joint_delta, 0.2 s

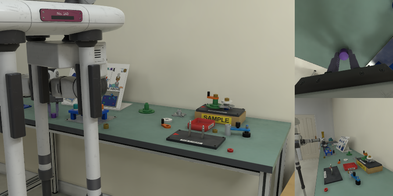R joints -113 86 90 82 94 90 156, 421 561 20, 0 0 -100, 82 -57 0, 27. Torso joints 640. Base. Camera -543 -990 500, 73 65 -21, 67 -75 1

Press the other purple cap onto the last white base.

R499505496503495505498473 B500500500
